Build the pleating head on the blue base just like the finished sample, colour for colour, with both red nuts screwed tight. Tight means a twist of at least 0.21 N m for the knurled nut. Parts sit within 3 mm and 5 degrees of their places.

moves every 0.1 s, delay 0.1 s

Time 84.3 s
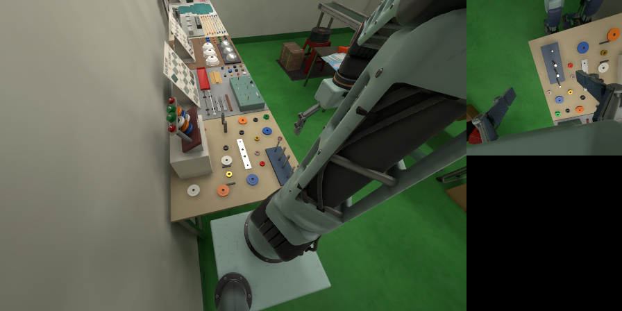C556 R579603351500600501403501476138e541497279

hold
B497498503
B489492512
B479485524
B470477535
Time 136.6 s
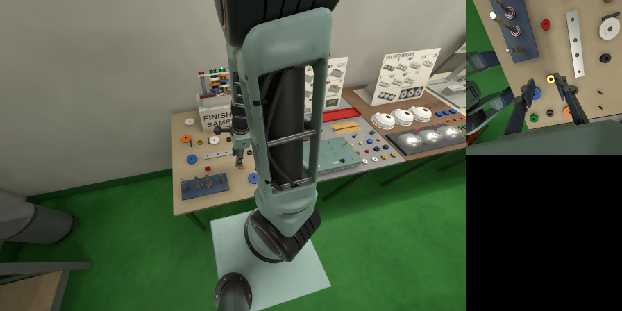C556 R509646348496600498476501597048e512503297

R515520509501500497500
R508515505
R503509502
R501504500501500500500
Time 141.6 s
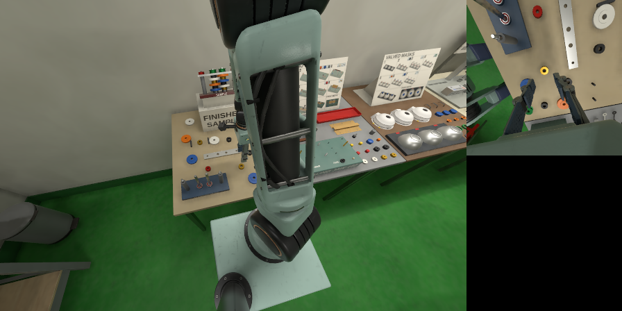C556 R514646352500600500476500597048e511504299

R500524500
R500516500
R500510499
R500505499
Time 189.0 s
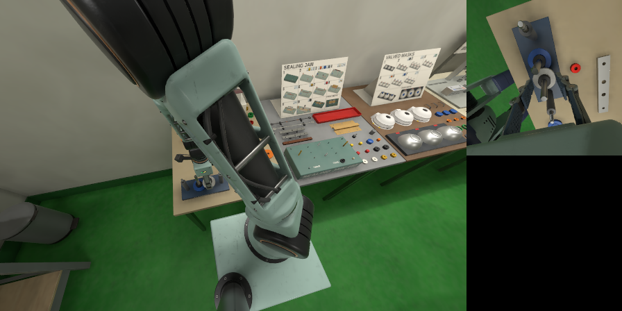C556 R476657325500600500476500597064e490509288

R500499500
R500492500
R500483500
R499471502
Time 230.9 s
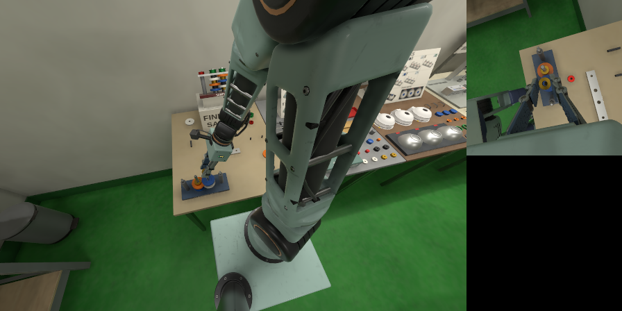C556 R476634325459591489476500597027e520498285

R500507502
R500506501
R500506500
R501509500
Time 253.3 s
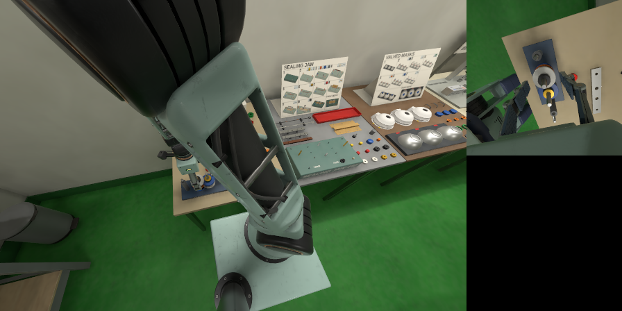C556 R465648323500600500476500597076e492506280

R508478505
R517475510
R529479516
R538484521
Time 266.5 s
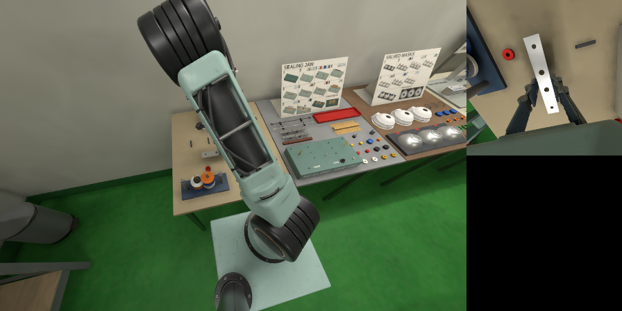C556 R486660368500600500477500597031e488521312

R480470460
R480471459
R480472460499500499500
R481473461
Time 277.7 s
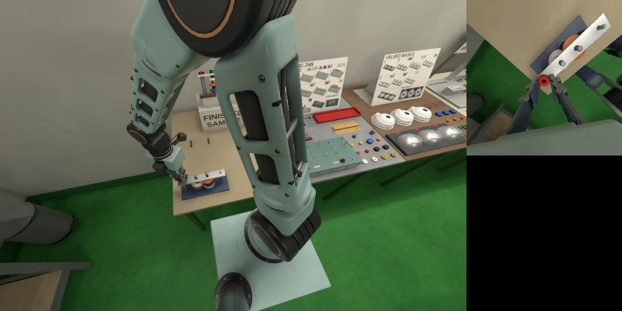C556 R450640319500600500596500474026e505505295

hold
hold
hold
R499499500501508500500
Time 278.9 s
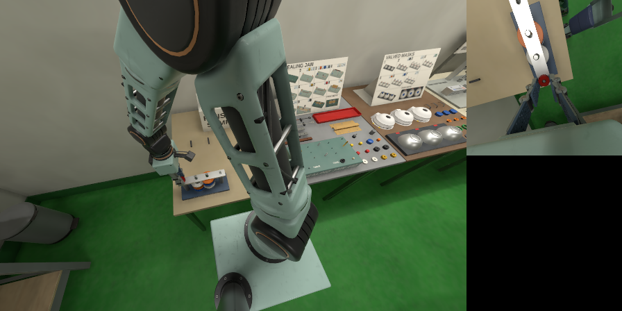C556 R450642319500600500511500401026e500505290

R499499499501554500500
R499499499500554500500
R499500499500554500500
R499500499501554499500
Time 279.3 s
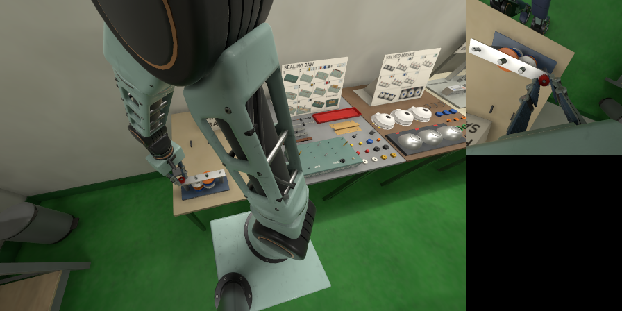C556 R450642319500600500434500425026e498505286

R499500499501554499500e491502487
R499500499500552500500
R499500499500553500500
R498500498501554500500
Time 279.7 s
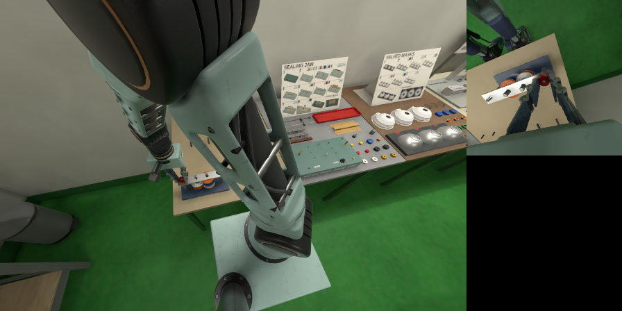C556 R450641319500600500400500497026e494505282

R498500498501554500500
R498500499500553500500
R498500499500553500500
R498500499500554500500
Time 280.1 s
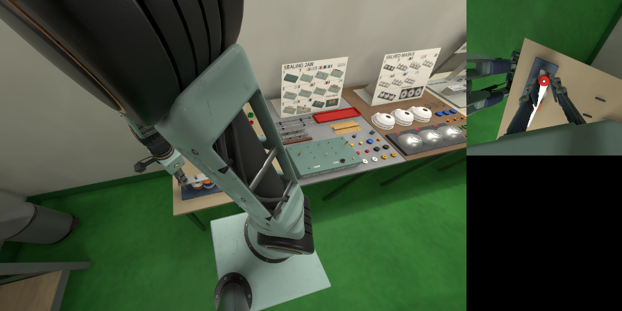C556 R450642319500600500430500571026e492506278

R498500499500553500500e489504486
R498500499500554500500
R498500499501555500500
R498500499501554499500
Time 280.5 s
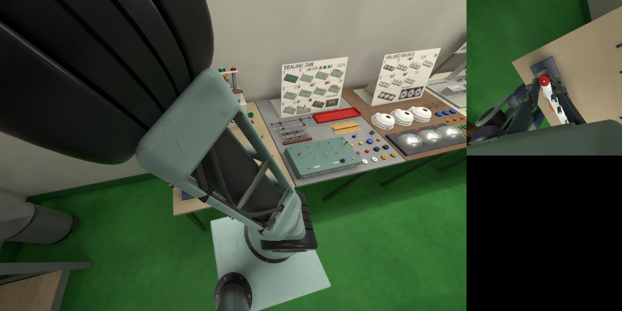C556 R451642319500600500504500600026e488507272

R498500500500554499500
R498500500500554500500e485510479
R499500500501552500500e476518467
R499500500501543499500e472524462
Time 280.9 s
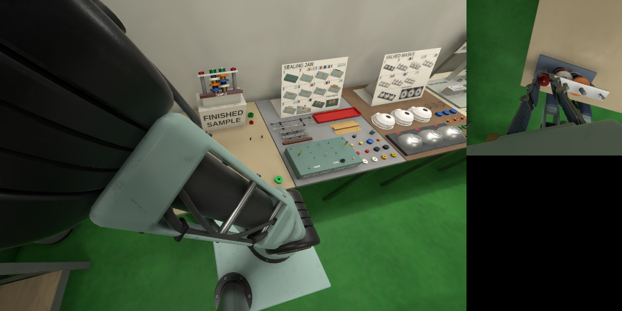C556 R451642319500600499576501565026e483510265

R499500500501530499500e469531461
R498500500501517500500e477525471
hold
hold
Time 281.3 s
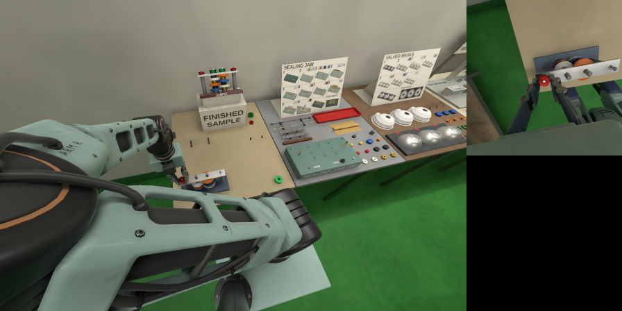C556 R451642319499600500595501531026e472521250

R500500500500500500500
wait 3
R500500500500500500500
hold
hold
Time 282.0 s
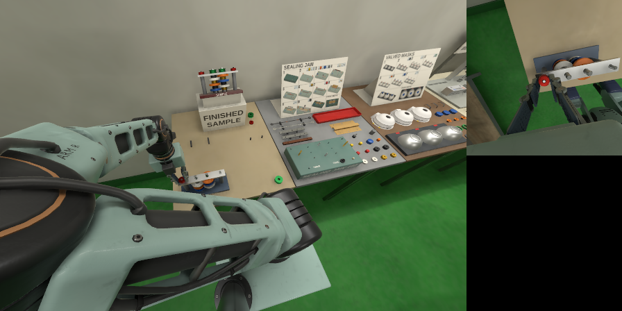C556 R451642319499600500595501530026e471522250

hold
R500500500500498500515
R499500500500490500511e498503498
R499500501500481500500e497504497
R500500500500466500500
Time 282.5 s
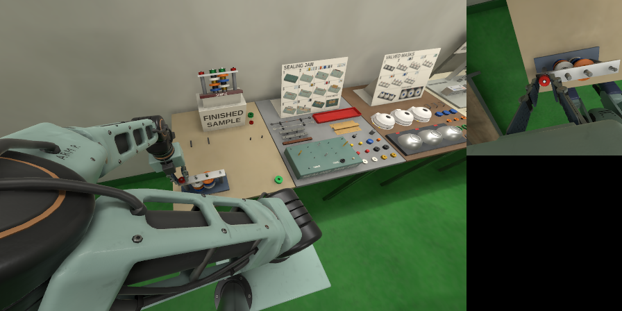C556 R450642319499600500593501536033e471522249

R500500500500453500500
R501500500500448500500
R500500500500447500500
R500500500499447500500
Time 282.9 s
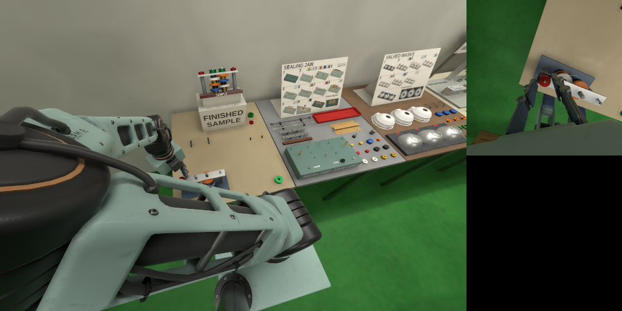C556 R450642319500600500553500585037e475517254

R500500501499447500500
R500500501500448501500
R500500500500447501500
R500500499499447500500
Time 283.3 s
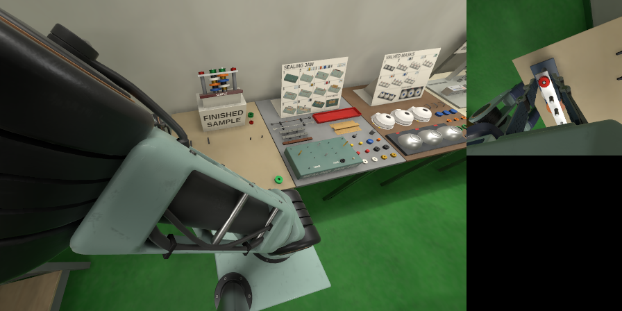C556 R450642319500600500475500597037e481512263

R500500500499447500500
R500499500500447500500
R500499500500448501500
R500500499499448500500
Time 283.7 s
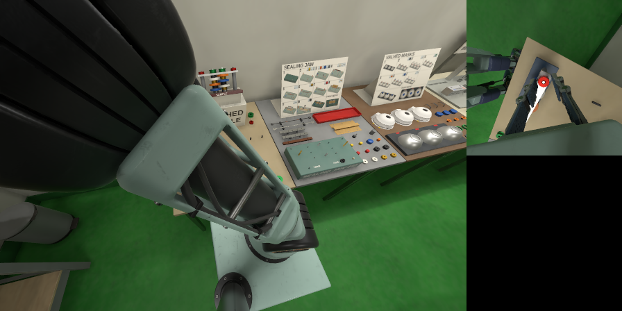C556 R450642319500600500412500547037e486508270

R500500500499448500500e506497510
R500500500499447500500
R500500499499446500500
R500500500500447501500
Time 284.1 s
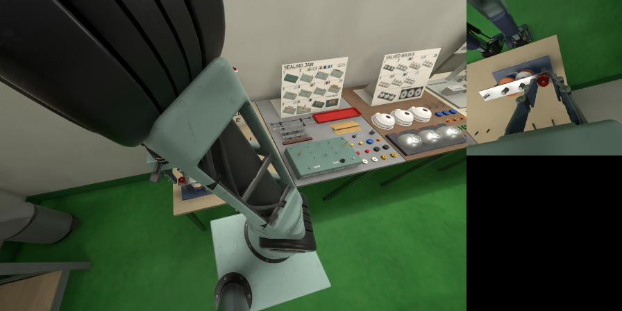C556 R450642319501600500405501469037e490507275

R500500500500447501500
R500500500499446500500
R500500500499447500500
R500500500499447500500
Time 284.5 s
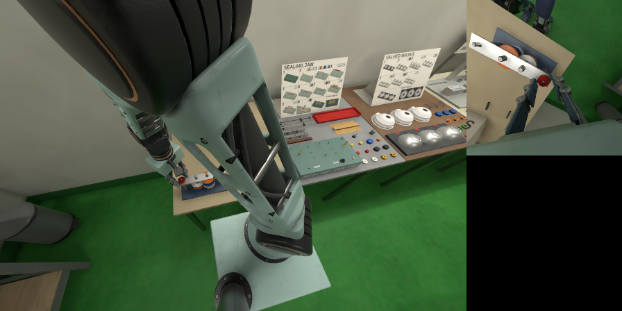C556 R450642319500600500458500409037e494506280

R501500499500447500500e505499506
R500500500500448501500
R500500499499447500500
R501500501499447500500
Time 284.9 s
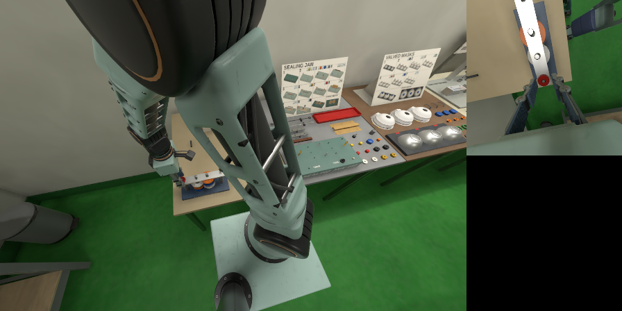C556 R450642319500600501537501407037e496505284

R500500501499448500500
R500500500500458501500
R500500500500469501500
R500500500500483500500
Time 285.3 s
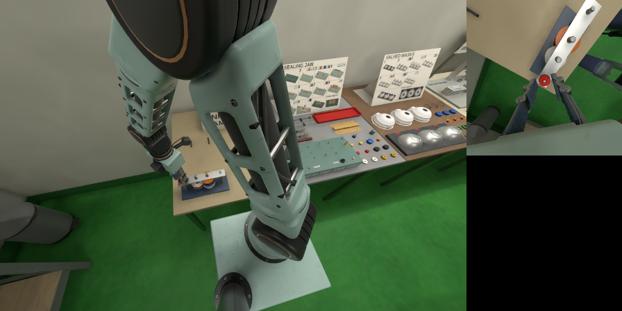C556 R450642319500600500590500456037e499505289

R500500500
hold
hold
R500500500500508500479
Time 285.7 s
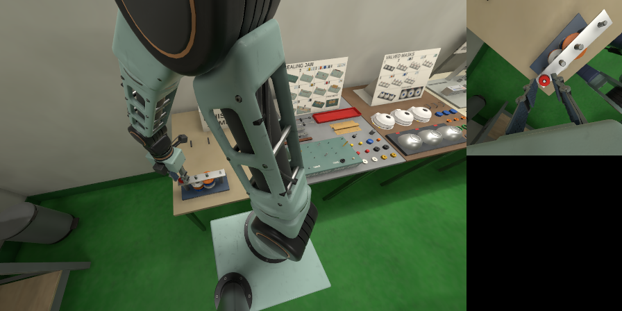C556 R450642319500600500596500471037e500505289

R500500500500518500500
R499500500500533500500e494500491
R499500500500547500500
R499500500501552500500
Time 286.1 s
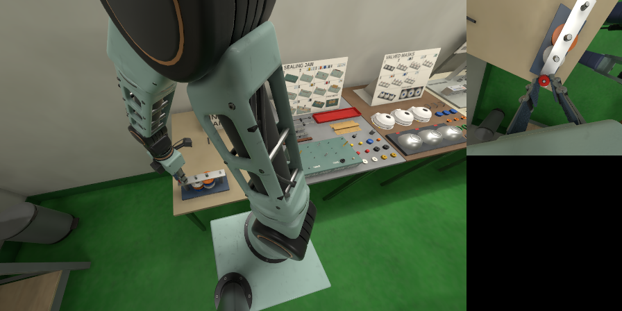C556 R450642319500600500578500437027e498505287

R499500500501554499500
R500500500500555499500
R500500499501555500500
R500500499501553500500
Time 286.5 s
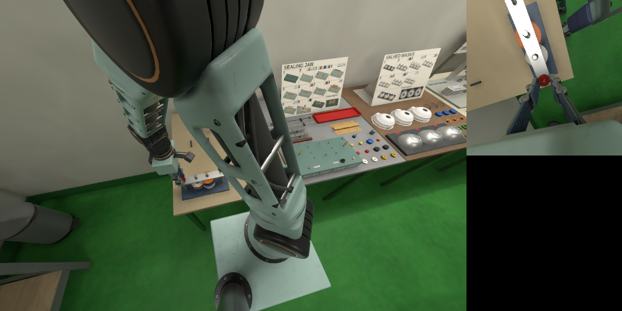C556 R450642319500600500506500400026e496505284

R500500499500553500500e491502488
R500500499500553499500
R499500498500554499500
R499500498500554500500
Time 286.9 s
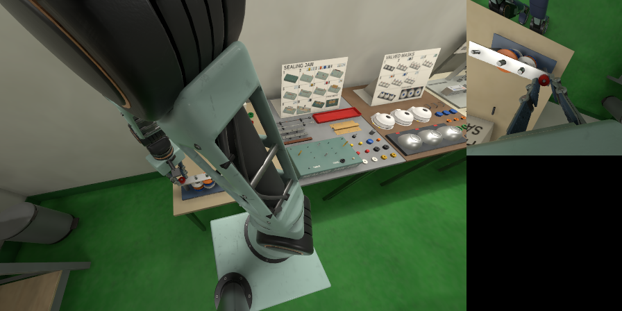C556 R450642319500600500432500427026e492506279

R499500498501553499500
R499500498500553499500
R499500498500554500500
R498500498500554500500e489505485
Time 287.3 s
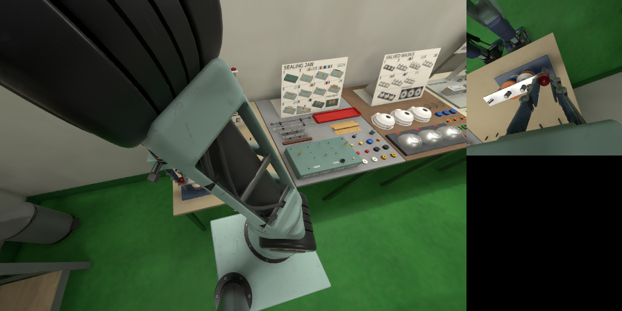C556 R450642319500600500400500501026e489507274

R498500498500553500500
R498500498501553500500
R498500498500554499500
R497500499500554500500
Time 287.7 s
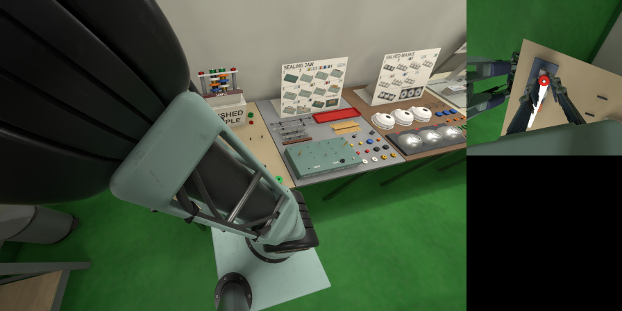C556 R451642319500600500432500574026e485509268

R497500499500553500500e487509482
R497500499501554500500
R497500499501554500500
R497500500501554500500
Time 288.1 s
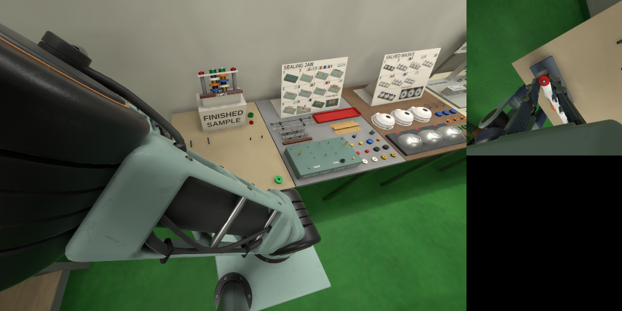C556 R451642319500600500507500600026e479513261

R497500500501554500500
R497500500501553500500
R498500500501552500500e484518480
R498500501501542500500e484520480
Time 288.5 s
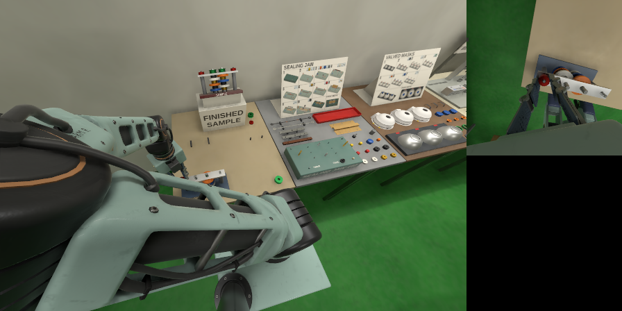C556 R451642318500600499578501562026e474518253

R498500501501531499500e484522480
R498500501501517499500
Re495507494
R498500501500500500500
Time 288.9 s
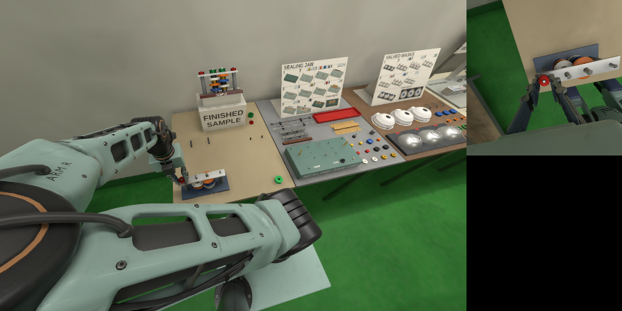C556 R451642319500600500596500528026e468526246

hold
R500500500500500500500
hold
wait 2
R499500501500491500515
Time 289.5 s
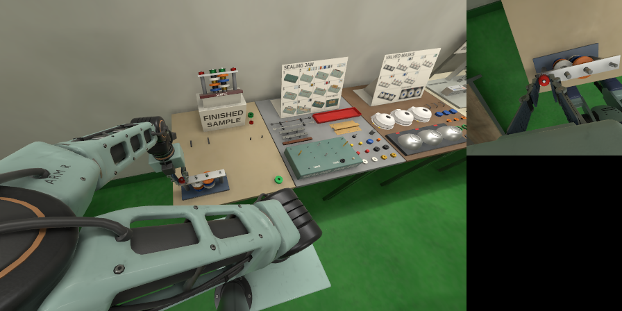C556 R451642318500600500596500528026e468526246

R498500501500481500511
R499500501500467500500
R500500501500453500500
R501500500499448501500
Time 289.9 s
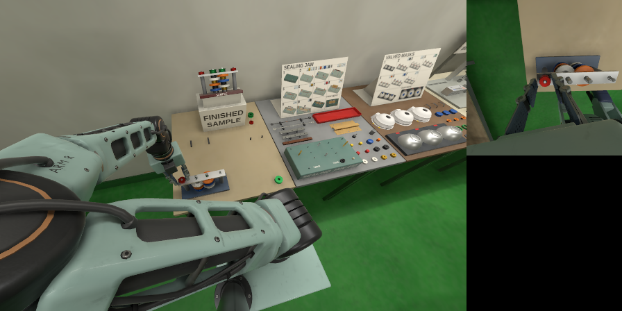C556 R450642319500600500584500554037e470523248

R500500500499447501500e514484517
R500500500500447500500
R500499500500446500500
R500499500500446501500
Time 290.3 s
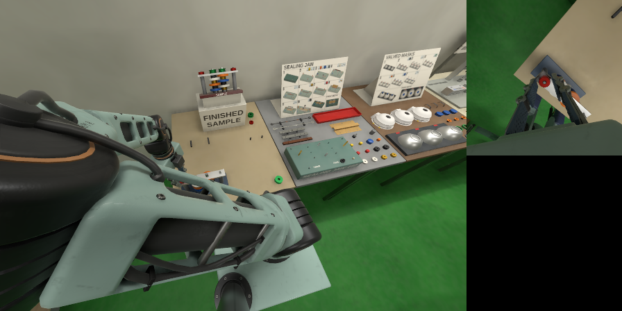C556 R450642319500600500520500598037e476516256

R500500500499446501500
R500500500499447500500
R499500500500447500500e509493513
R500500500500447501500
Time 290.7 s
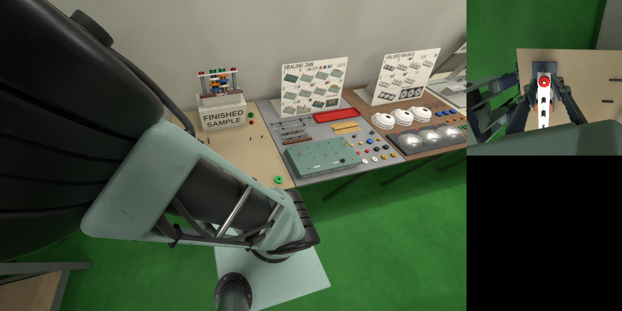C556 R450642319500600499441501581037e482511265

R500500499499446500500
R500500500499447500500
R499500500500447501500
R500500499500448501500
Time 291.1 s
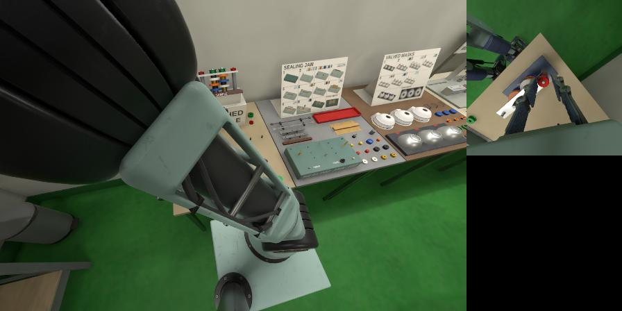C556 R450642319501600500401501512037e486508271

R500499499499448500500e507497510
R500500500499446500500
R500500500500447500500
R501500500500447500500
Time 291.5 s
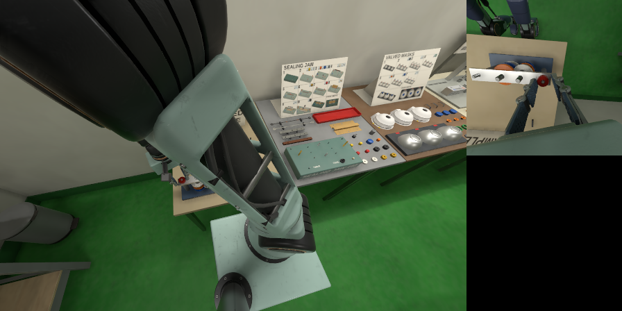C556 R450642319500600500417500445037e490507276

R500500500499446500500
R500500500499447500500
R500500500499447501500e507498507
R501500499499448501500
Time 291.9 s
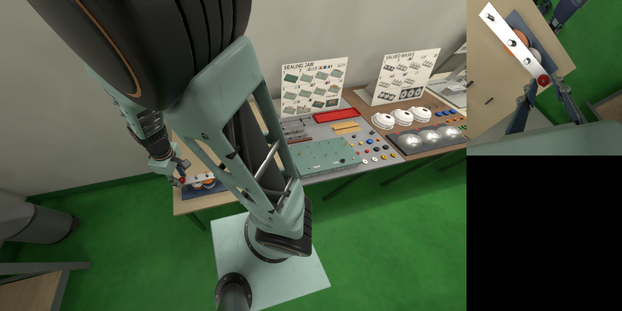C556 R450642319500600500494500400037e494506281

R501500500500448500500
R500500501500448500500
R500500500499449500500
R500500500500458500500
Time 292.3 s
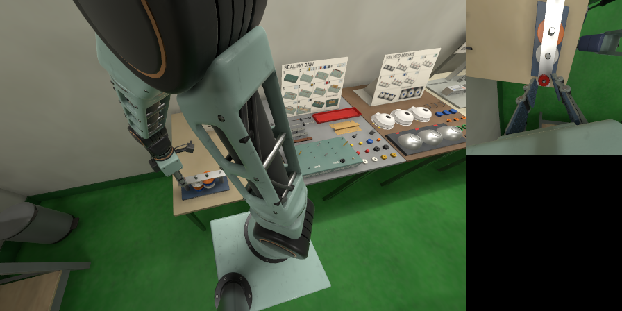C556 R450642319500600500568500427037e497505285

R500500500500470501500
R500500500500484501500
R500500500500495500500
hold
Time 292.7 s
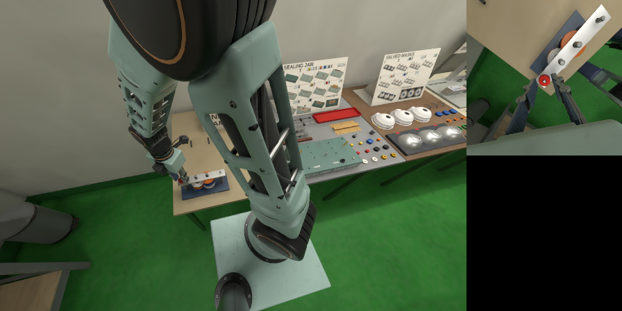C556 R450642319499600500594501465037e499505288

R500500500
R500500501500502500479
R500500500500508500500
R500500499500517500500
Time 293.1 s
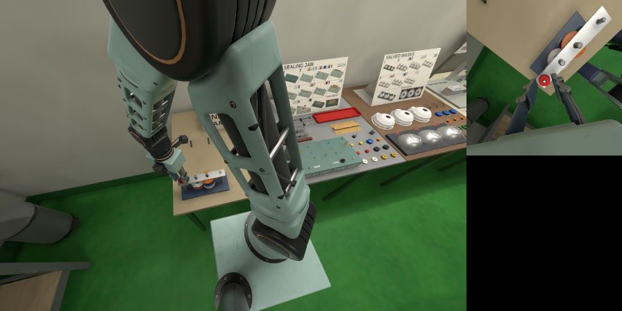C556 R450642319500600500594500466037e498505288

R500500500500533500500
R499500500500547500500e493500490
R499500500501553500500
R499500500501553500500
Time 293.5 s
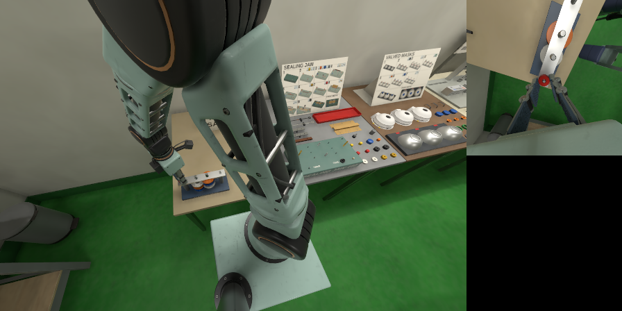C556 R450642319500600500568500427026e497505285

R500500500500553500500
R500500500500554499500
R500500499500553499500e491502488
R500500499500553500500
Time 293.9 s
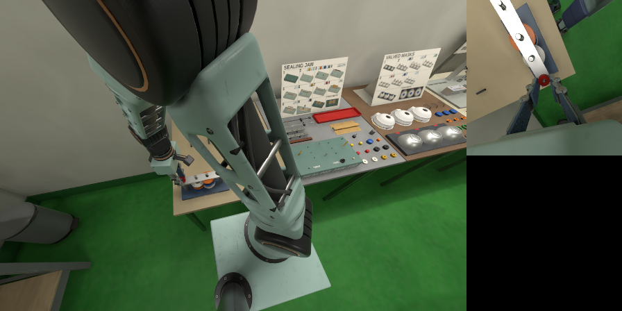C556 R450642319500600500493500400026e494506281

R500500498501554500500
R500500498500553499500
R499500498500554499500
R499500498500554499500e490504485
